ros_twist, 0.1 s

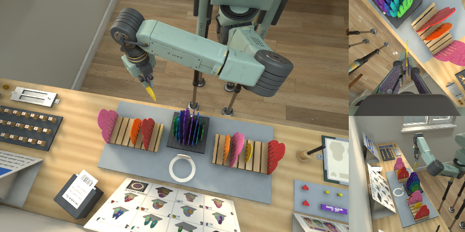R 524 -270 1032, 0 0 -100, 76 -65 0, 2. Camera 870 -55 1650, -36 -14 -92, -22 97 -6

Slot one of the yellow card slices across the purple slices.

twist: {linear: {x: -0.005, y: 0.100, z: 0.007}, angular: {x: -0.03, y: -0.04, z: 0.70}}
gripper: {position: 0.000}
